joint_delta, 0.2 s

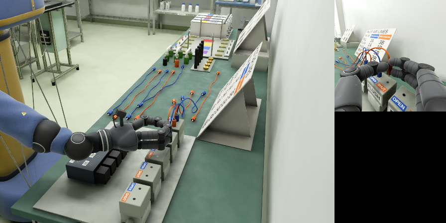R joints 43 56 -68 66 16 36 160, 989 -489 136, 77 64 -1, 64 -77 2, 1, tips 0 -15 160, 15 5 161, -15 12 162. Torso joints 849. Camera 1176 -1233 622, -22 84 -49, 97 26 2

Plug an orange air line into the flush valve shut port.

R500500501500500499500499t500515491i500489494m500487493
